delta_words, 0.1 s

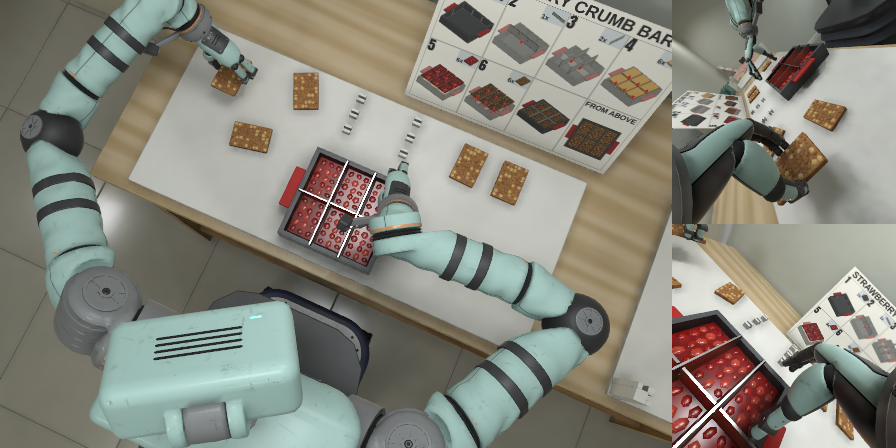R 92 1026 240, -9 100 3, 31 0 95, 81, tips 13 -8 104, 18 85 106, 3 87 106. L -198 1029 479, -1 100 2, -90 -1 43, 45, tips 13 -11 104, 18 -68 105, 4 -69 105. Base. Camera 1112, 0 98 18, 100 0 0

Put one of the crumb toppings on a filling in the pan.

R right 34 away 15 ccw 16 tipright 1t500500501i500502500m500499500 L right 38 up 3 near 57 tipnear 1 close 15t501486498i500510499m500506499 B500500500
